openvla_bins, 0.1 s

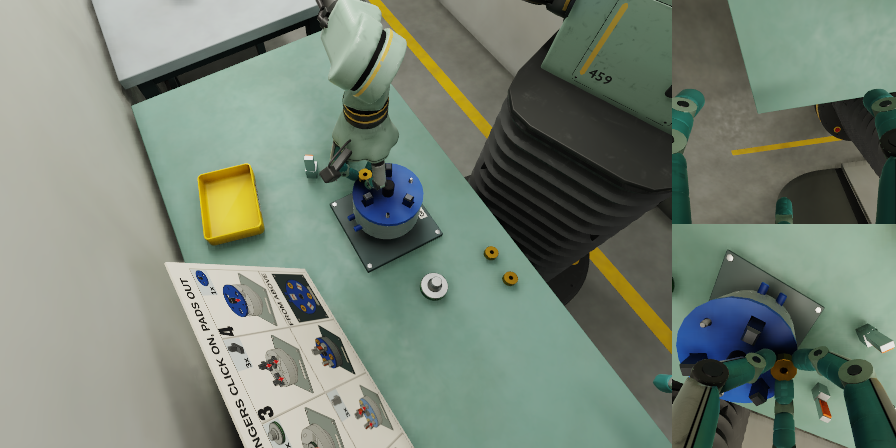R 49 -84 659, 6 43 90, -44 -80 41, 18, tips 0 -17 147, 15 8 146, -15 9 147. L 415 220 391, 6 43 90, -73 -60 34, 142, tips 0 82 147, 71 -41 147, -71 -41 147. Base. Camera 689, -6 -43 -90

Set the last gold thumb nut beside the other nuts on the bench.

128 128 127 127 122 115 6 128 128 128 128 128 128 128 128 128 128 128 128 128 128 128 255 128 128 128 128 128 128 128 128 128 128 128 128
